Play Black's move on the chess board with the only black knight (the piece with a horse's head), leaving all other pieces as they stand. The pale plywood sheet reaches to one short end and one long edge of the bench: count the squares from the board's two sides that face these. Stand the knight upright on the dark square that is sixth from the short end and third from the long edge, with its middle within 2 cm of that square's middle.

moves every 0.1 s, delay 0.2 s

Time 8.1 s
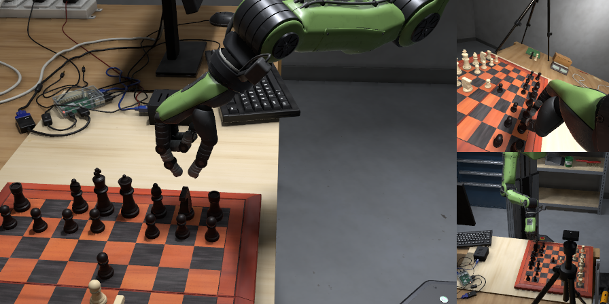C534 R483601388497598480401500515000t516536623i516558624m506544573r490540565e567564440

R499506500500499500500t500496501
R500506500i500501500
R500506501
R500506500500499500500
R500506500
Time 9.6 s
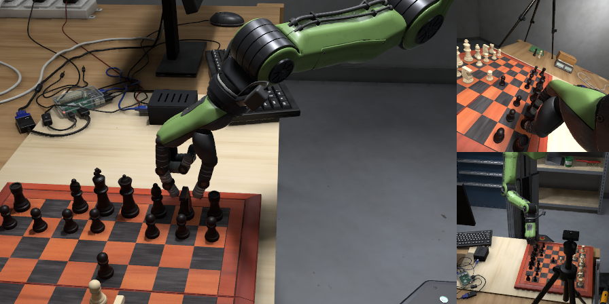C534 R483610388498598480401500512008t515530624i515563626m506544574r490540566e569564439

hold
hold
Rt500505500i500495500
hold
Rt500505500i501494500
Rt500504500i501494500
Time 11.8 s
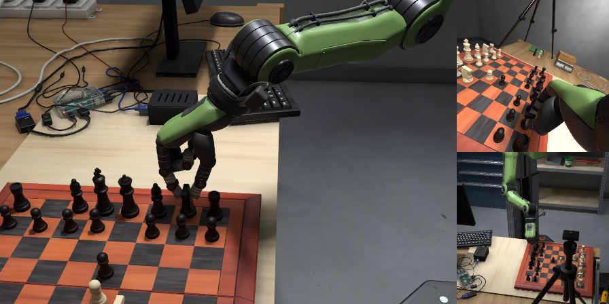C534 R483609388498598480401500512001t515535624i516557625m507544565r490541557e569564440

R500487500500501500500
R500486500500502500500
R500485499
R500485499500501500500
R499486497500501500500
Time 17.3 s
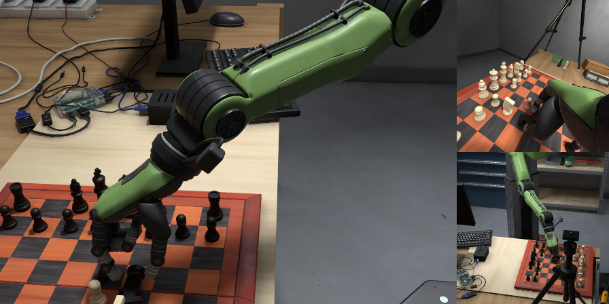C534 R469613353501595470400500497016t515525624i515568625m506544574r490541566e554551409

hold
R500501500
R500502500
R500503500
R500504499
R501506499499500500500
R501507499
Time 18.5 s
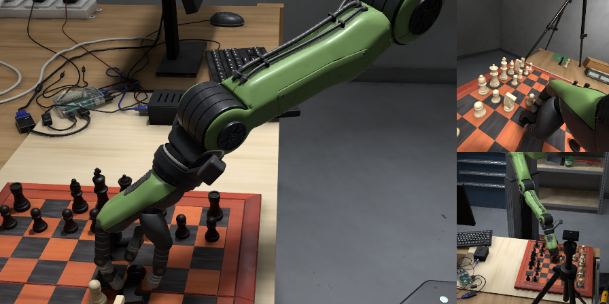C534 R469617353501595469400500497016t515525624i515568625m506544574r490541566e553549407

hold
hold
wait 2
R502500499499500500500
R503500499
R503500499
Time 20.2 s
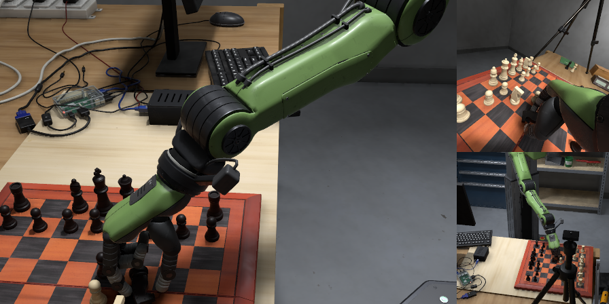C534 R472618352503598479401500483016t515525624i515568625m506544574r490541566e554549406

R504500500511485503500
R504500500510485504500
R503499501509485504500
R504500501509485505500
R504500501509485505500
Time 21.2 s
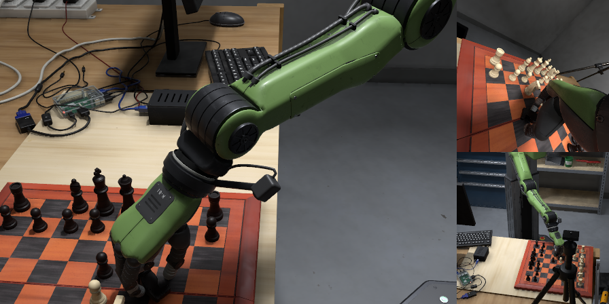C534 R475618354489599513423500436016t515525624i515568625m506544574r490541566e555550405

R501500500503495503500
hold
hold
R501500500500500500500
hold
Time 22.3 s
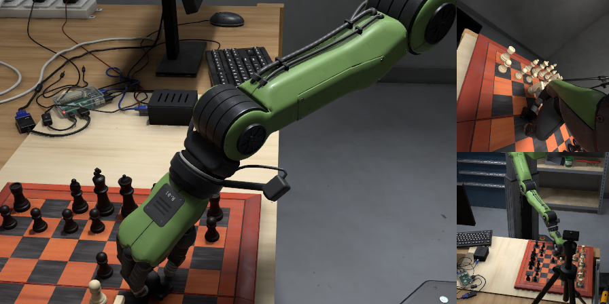C534 R476618354483597517430500428016t515525624i515568625m506544574r490541566e557552406

R501500497
R503500497500498500500
R505500498501497501500
R506501499502495502500
R505500501504492504500
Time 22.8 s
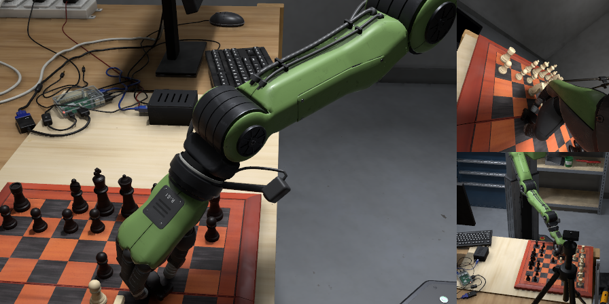C534 R476618353483597517431500428016t515525624i515568625m506544574r490541566e557552405

R504500502505491506500
R504501502505490506500
R504501502504490507500
R504500502504490507500
R504501503505490508500
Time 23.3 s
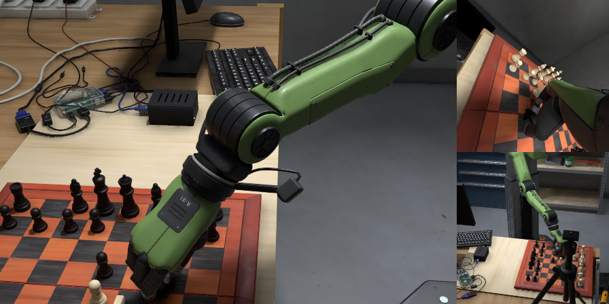C534 R478618354473594520441501419016t515525624i515568625m506544574r490541566e561555407

R504501503505490509500
R504501504505490509500
R504501504504490509500
R503501503504491509500
R503501503504491509500
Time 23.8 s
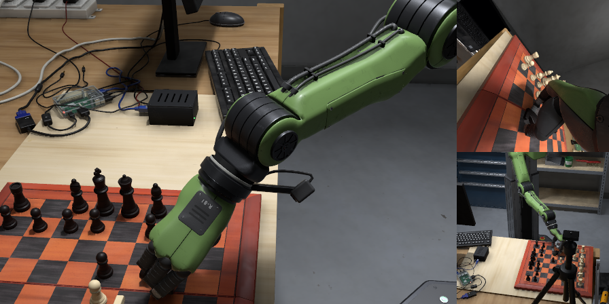C534 R479618355456587522456500410016t515525624i515568625m506544574r490541566e566560411

R502501503503492510500
R502501503503493509500
R502501503502494508500
R501500503502494508500
R501501503502495507500
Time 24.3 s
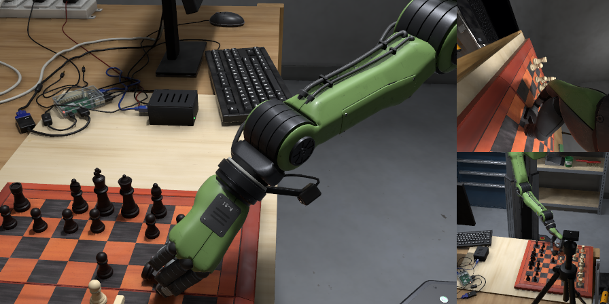C534 R480619357440577519470501405016t515525624i515568625m506544574r490541566e571563415

R501501502501496506500
R501501501501498504500
hold
R500500500
R500500500500500500500
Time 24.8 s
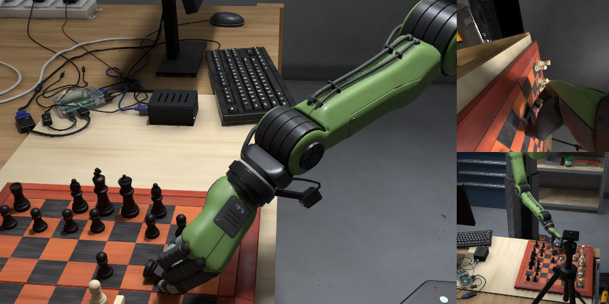C534 R480618358430570516478500403016t515525624i515568625m506544574r490541566e574565417

hold
hold
hold
R501500499
R502500498500500499500
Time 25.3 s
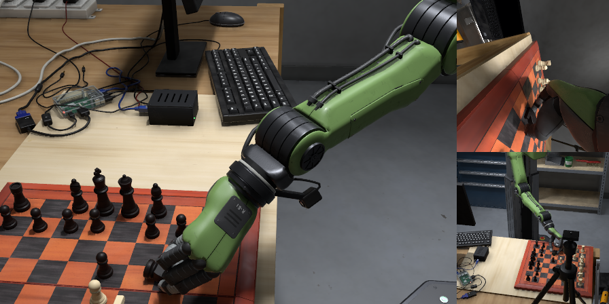C534 R480618358430569516478501403016t515525624i515568625m506544574r490541566e574565417

R504500498
R504500499
R504500502500499502500
R503500503500498504500
R502500503501497506500
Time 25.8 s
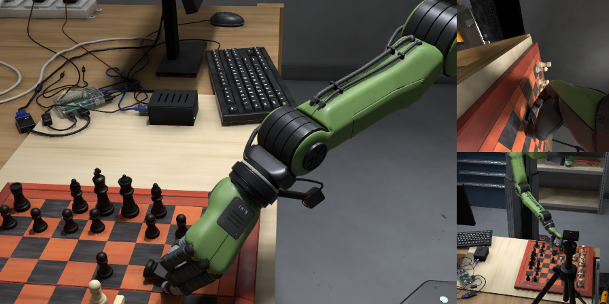C534 R482619358430570516478501402016t515525624i515568625m506544574r490541566e575566417

R502501503501496506500
R502501503501497506500
R502501503501497505500
R502500502501498504500
R501500501501498503500
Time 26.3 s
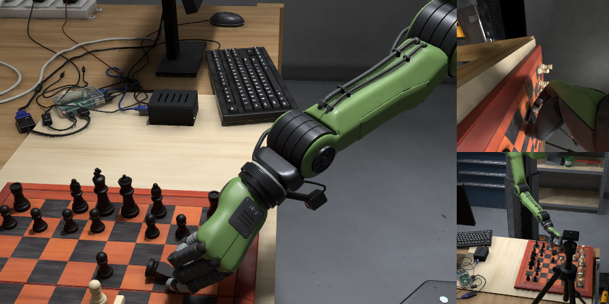C534 R482619359423563513483500401016t515525624i515568625m506544574r490541566e578568420

R500500501500499502500
hold
hold
hold
R500500499
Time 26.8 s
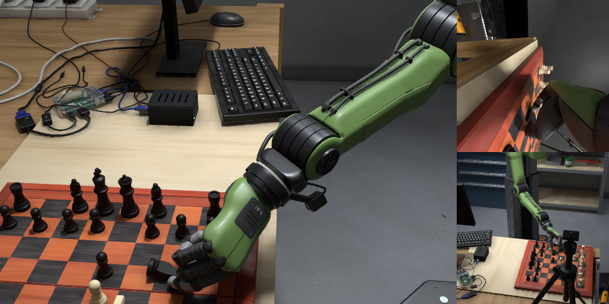C534 R483619360420559512485500401016t515525624i515568625m506544574r490541566e578568421

R499500498
R498500498500500501500
R496500498
R496501499501499502500
R495501500
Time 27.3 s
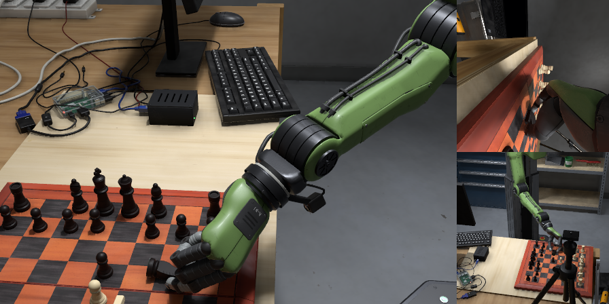C534 R482619359420559512485500401016t515525624i515568625m506544574r490541566e578567420

R496501501500500502500
R496500501500500502500
R496499500
R495499500500500502500
R496500500500500502500
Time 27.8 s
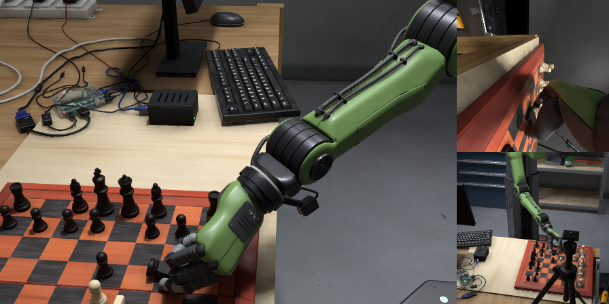C534 R480619359418556512486500401016t515525624i515568625m506544574r490541566e576567419

R497501501
hold
R499500500
hold
hold
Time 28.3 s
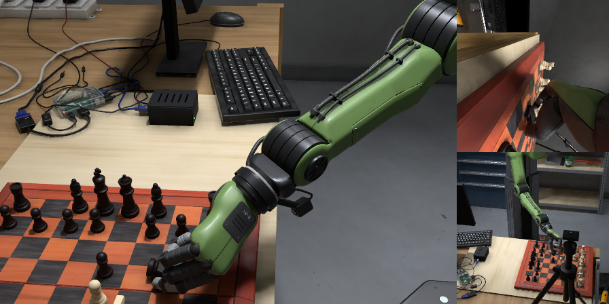C534 R478619359417555512486500401016t515525624i515568625m506544574r490541566e575566419

hold
Rt500504500i500496500
hold
Ri500496500
Rt500503500i500495500
hold
Rt500503501i500496500
Ri500499500
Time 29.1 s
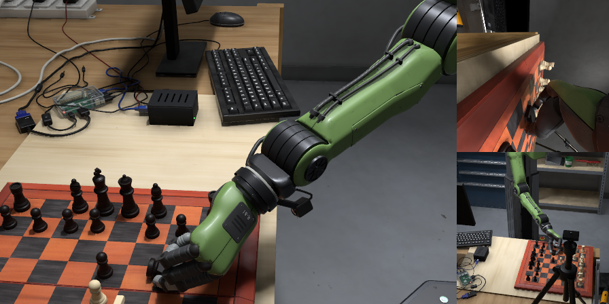C534 R478619359417555512486500401010t515529624i515564625m506544574r490541566e575566419

Rt500502500i500496499
Rt500505498i501493498m500500497r500500497
hold
Rt500507498i501492498m500500497r500500497
Rt501508498m500500497r500500497
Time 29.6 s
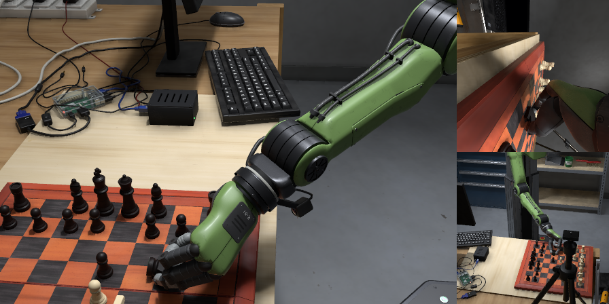C534 R478619359417555512486500401007t515530625i515561625m506544574r490541566e575566419

Rm500500497
Rt501507498m500500497r500500497
hold
R500499500m500500497r500501498
R500497500
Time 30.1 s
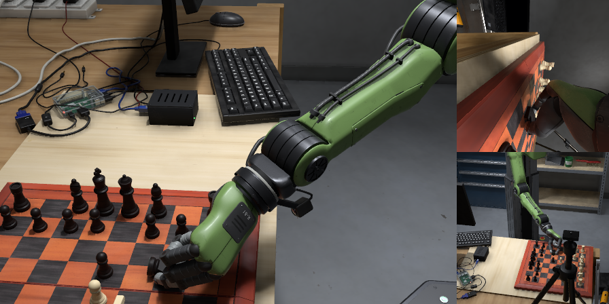C534 R478619359417555512486500401007t515530624i516560625m507544568r490541560e575566419

R500497500
R500497500500501499500
R500498500500502497500
R499498500499503495500
R498498500499504493500
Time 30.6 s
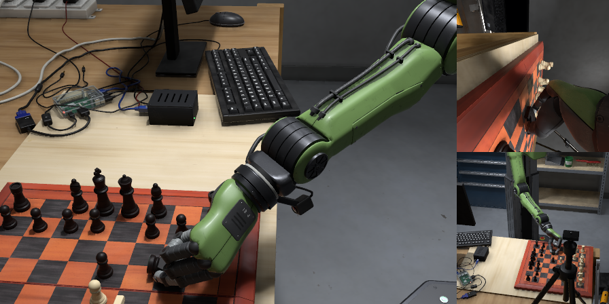C534 R478618359418557512485500401007t515530624i516560625m507544566r490542559e575566419

R498497500499505491500
R498496499498506489500
R498496499497507489500
R498497500497508489500
R498497501497508489500
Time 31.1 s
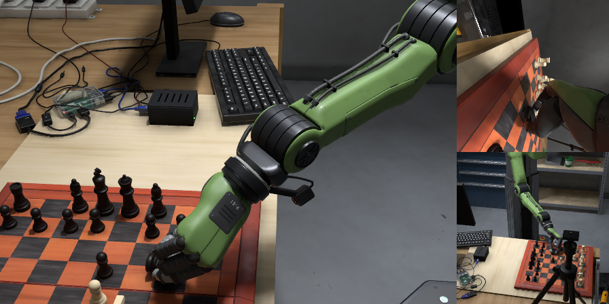C534 R478617359428568517477500403007t515530624i516560625m507544566r490542559e573565418

R497496501497509489500
R497497500497509489500
R497497500496510490500
R497498501496510490500
R497497501495511490500
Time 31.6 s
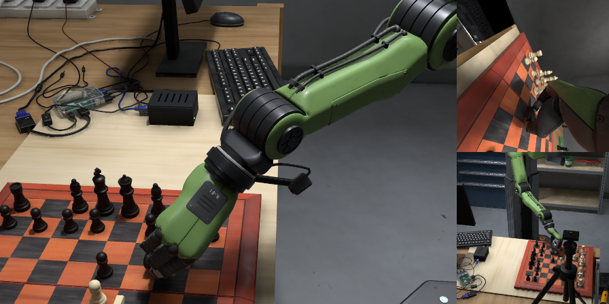C534 R477616360446581522463501407007t515530624i516560625m507544566r490542559e568562415

R497497501495512490500
R496498501495513490500
R496498502494513491500
R497498502494514491500
R497498502493514491500
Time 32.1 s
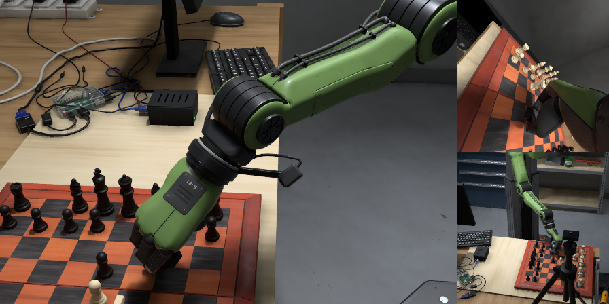C534 R476615360468592523442500418007t515530624i516560625m507544566r490542559e562558412

R496497502493515492500t502507499m500500499r500501499
R497498502492515492500
R497499502492516493500
R497499503492516493500
R496499504491517494500
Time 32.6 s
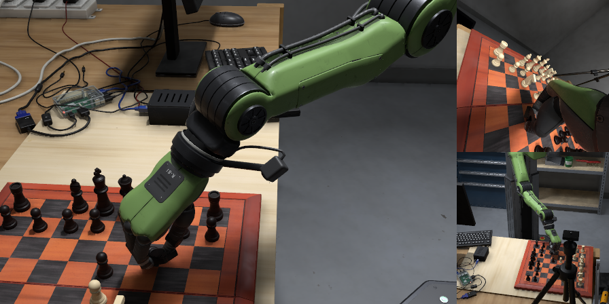C534 R475615361485597517425500434007t516530624i516560625m507544565r490543558e559556411

R497499504491517494500
R497499504490517495500
R498499503490517495500
R498499504490517496500
R498499504490516496500
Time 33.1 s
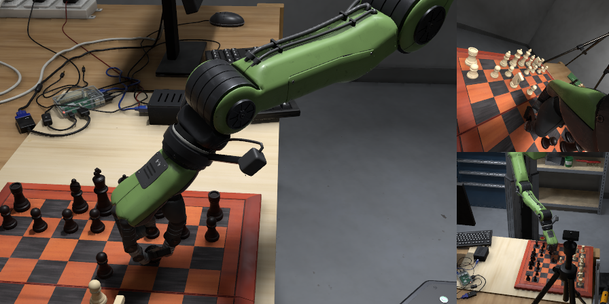C534 R474614362500600501407500462007t516530625i516560625m507544565r490543558e557554412

R498500505489516497500
R498500504489516498500
R498500504489515499500
R498500504489514499500
R500501504490512499500
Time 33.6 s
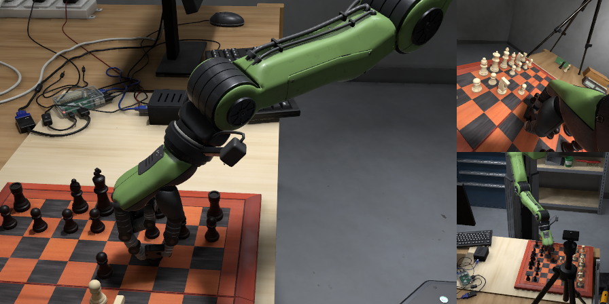C534 R473614363502599484401500487007t516530625i516560625m507544565r490543558e558556415

R499500503491510500500
R499500503493508500500
R499500502494506500500
R500500501496504500500
hold
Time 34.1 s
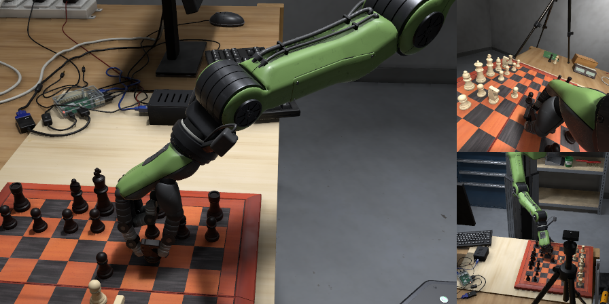C534 R472614365499595468400501506007t516530625i516560625m507544565r490543558e560558419

hold
Rt500508498i501494499
R499500501
hold
R498500501
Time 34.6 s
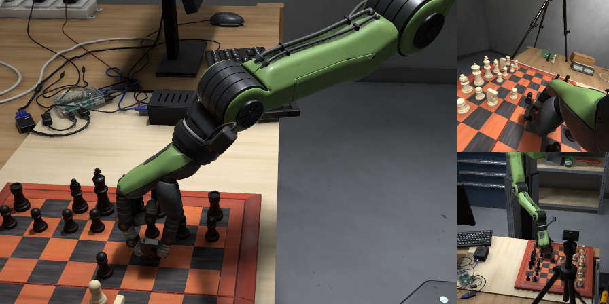C534 R472614365498594466400501508007t516531624i516560626m507544565r490543558e560558419

R497500502500501500500t500506499i501494498m500500501
R496500503t500505499r500499501
R496500502t500504499i500495498m500500502r500499502
R496501502500501500500m500500502
R496501502t501506498i501494498
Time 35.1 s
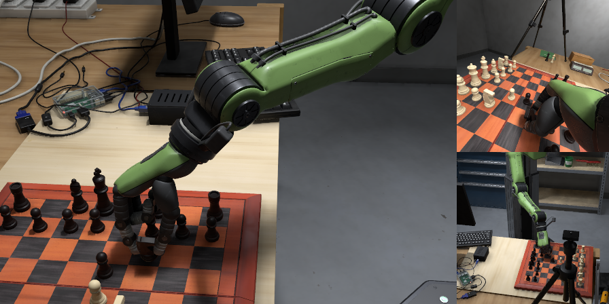C534 R471614366497594466400501509007t515531625i516560626m507544566r490542558e559558419

R497501503t501508498i501493498
R498501502m500500499r500500499
hold
hold
R500501500
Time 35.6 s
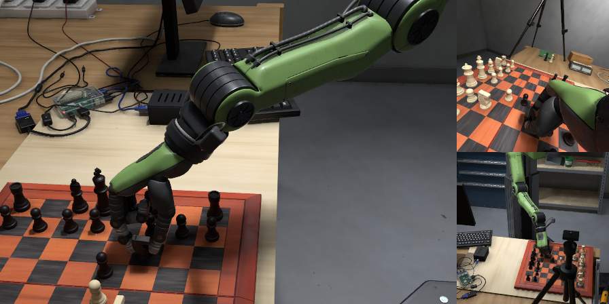C534 R469615367497594466401501510006t515531624i515560626m507544567r490542559e558557419

hold
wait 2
Rt501506499i501494499m500500499
R500501500
R500501501t500505499m499500500
R500502502500501500500
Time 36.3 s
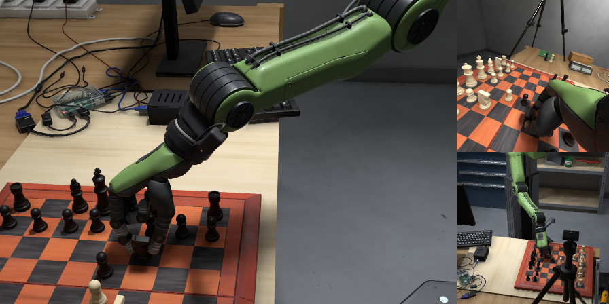C534 R469615367497594466401500510006t515531624i515561626m507544566r490542559e558557419

Rt500504499i501495499m500500501r500500501
Rm500500502
R501502501t500503499i500496499r500500502
R501502502m500500503
Rt500502500i500497499r500499502
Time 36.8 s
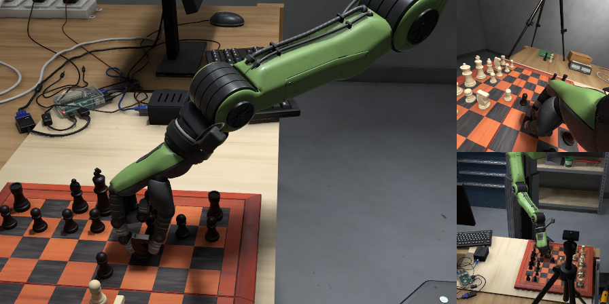C534 R469615367497594466401500511007t516531624i516561626m506544567r490542560e558557419

R499499501t500503499m500499502r500499502
R500499501t500505499i501495499
R500500501i501496499
Ri501495498m500500499r500500499
R500500501t500504499
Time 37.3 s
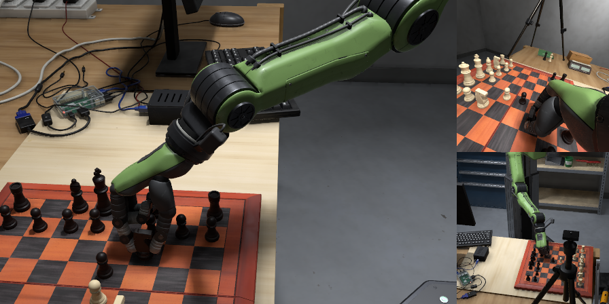C534 R469616368497594466401500511006t515531624i516560626m506543570r490541562e558557420

hold
Ri500496499
R500500500t501505499m500500499r500501499
hold
Rt501504499
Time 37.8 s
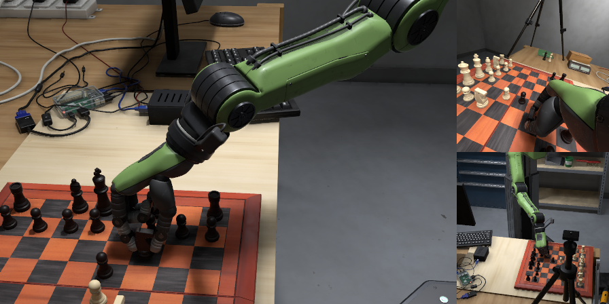C534 R469616368496594466401500511006t515531624i516559625m506544569r490541561e558557420

Rt500501500i500498500
Rt499499500i500501500m500500501r500499501
Rt499498500i500502500
Rt500497500i500503500
Rt500496500i500504500
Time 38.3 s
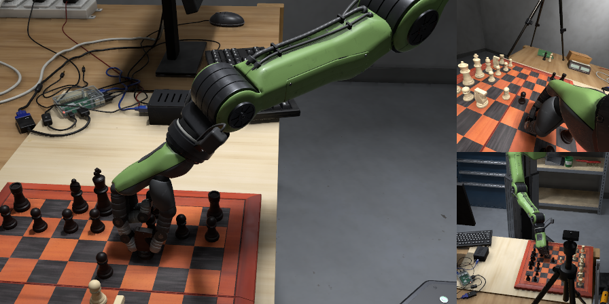C534 R469616368496594466401500511006t515530625i515560626m507544569r490541561e558557420

Rt500490500i499511500m500500502r500500502
Rt500493500r500500503
Rt500495500m500500502r500500503
Rm500500502r500500503
Rm500500502
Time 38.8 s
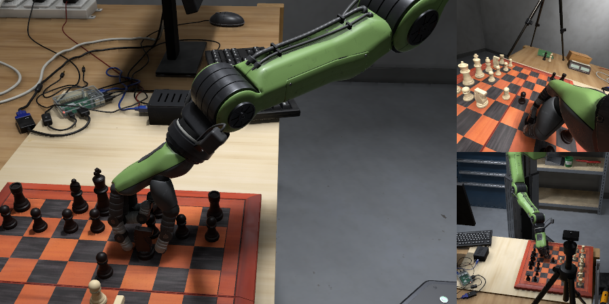C534 R469616368496594466401500511021t515521625i515571626m507544571r490540564e558557420

Rm500500502
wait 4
R501498500
R501497500
R501495500500501500500
R501493500
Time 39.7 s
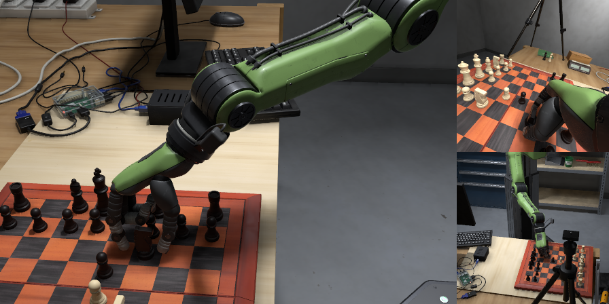C534 R469616368497594466401500511023t515520625i515573626m507543574r490540566e559557420

R502491500
R501489500
R501487500500501500500
R500486499
R500486499500501500500
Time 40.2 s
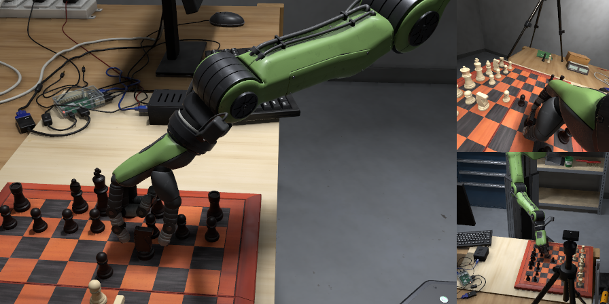C534 R470612369496594466401500512023t515520625i515573626m507543574r490540566e559558422

R500485499500501500500t500497500i500503500
R500485500500501500500t500489500i500511500
R501485500500501500500t500481500i500519500
R501485500500501500500t500475500i500525499
R502485500t501477498i501522498
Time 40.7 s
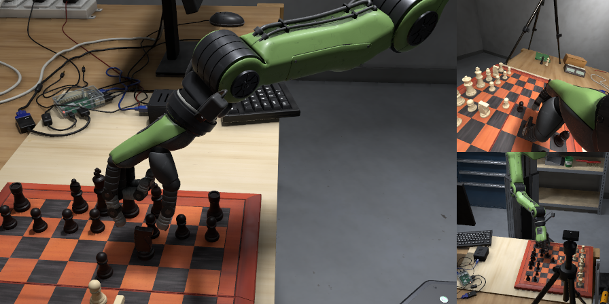C534 R470605368496594466401500514028t515517625i515576626m507544574r490540566e559558423

R502485500500501500500
R503485500t500493498
R505485501500501500500
R506486502i500501500
R508486502500501500500
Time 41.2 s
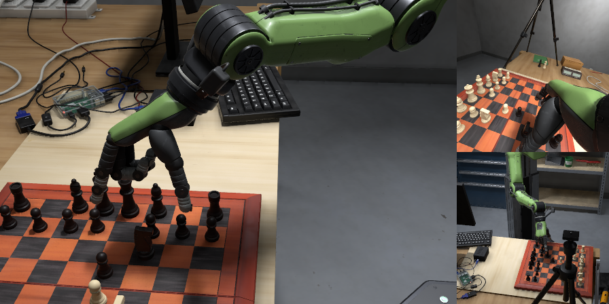C534 R471597369495594466401500516070t515489623i515605624m507544574r490540566e559558424

R509486502
R510485503
R511485503500501500500
R512485504
R513486504
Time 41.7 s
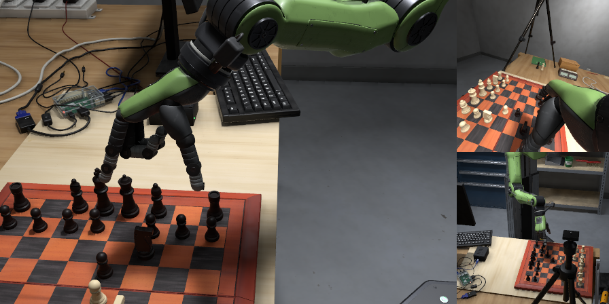C534 R475589370494594466401500517071t515488623i516604624m507544574r490540566e561560426

R514485504
R516486504
R515487504
R514489503500501499500
R512491503
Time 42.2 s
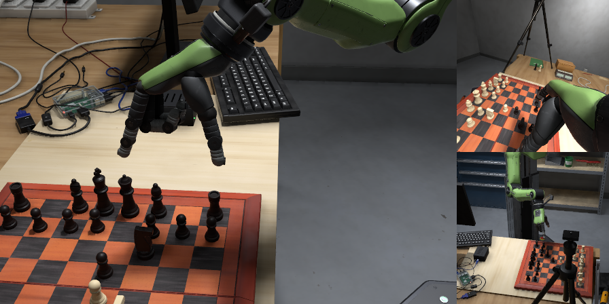C534 R482582372494594466402500518071t515488623i516604624m507544574r490540566e563562430

R511492502
R508494502
R506495501
hold
hold
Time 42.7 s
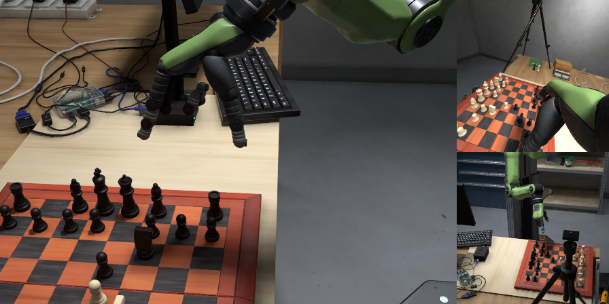C534 R488577374494594466402501519071t515488623i516604624m507544574r490540566e565563432

hold
hold
hold
hold
hold
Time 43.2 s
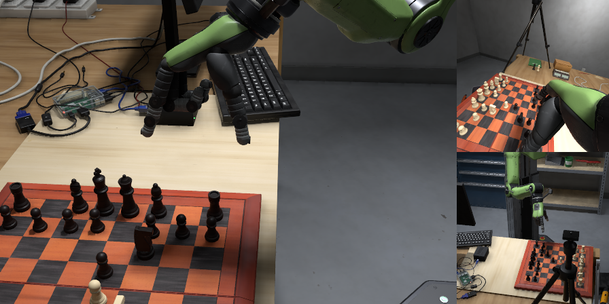C534 R488576374494594466402501519071t515488623i516604624m507544574r490540566e565563432

hold
hold
hold
hold
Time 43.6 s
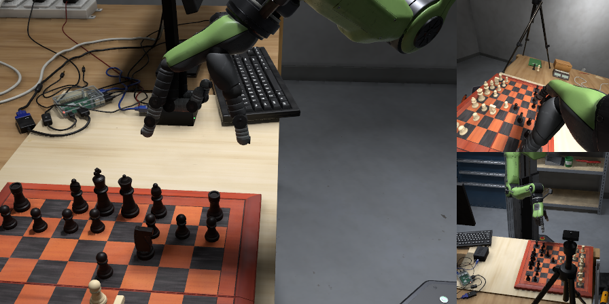C534 R488576374494594466402501519071t515488623i516604624m507544574r490540566e565563432

hold
hold
hold
hold
hold
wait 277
done
